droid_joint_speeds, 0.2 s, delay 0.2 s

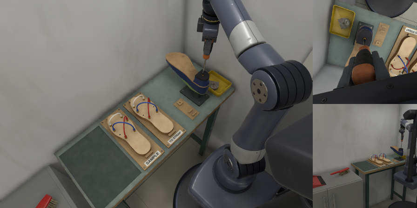R joints 29 11 65 0 104 119, 387 -179 324, 0 0 -100, -54 84 0, 29. Torso joints 427. Base. Camera 56 363 884, 43 -35 -83, -70 -71 -7

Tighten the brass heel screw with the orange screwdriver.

[-0.01, 0.02, -0.14, 0.00, 0.12, 0.01, 1.00, 0.000, 0.000, 0.000, 0.00]
